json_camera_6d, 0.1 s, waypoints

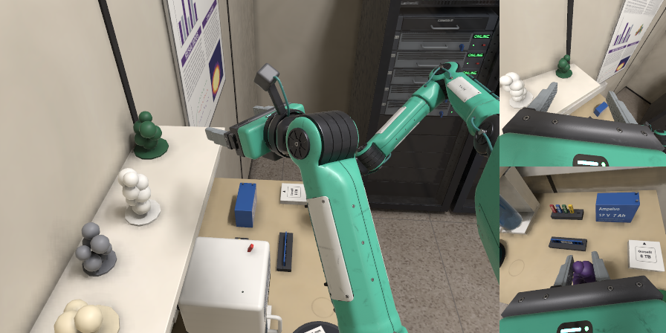R 245 97 1367, -70 62 36, -16 -63 76, 33. L -23 -75 686, -56 -19 81, 79 -42 45, 91. Camera 1158, -5 -76 -65
{"right": {"position": [0.245, 0.097, 1.367], "rotation": [-0.697, -0.474, -0.538, -0.162, -0.627, 0.762], "gripper": 0.033}, "left": {"position": [-0.023, -0.075, 0.686], "rotation": [-0.249, -0.888, -0.385, 0.791, -0.416, 0.448], "gripper": 0.091}}

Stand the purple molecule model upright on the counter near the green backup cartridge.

{"right": {"position": [0.250, 0.106, 1.379], "rotation": [-0.688, -0.440, -0.578, -0.239, -0.614, 0.752], "gripper": 0.023}, "left": {"position": [-0.034, -0.082, 0.702], "rotation": [-0.276, -0.881, -0.383, 0.756, -0.445, 0.479], "gripper": 0.091}}
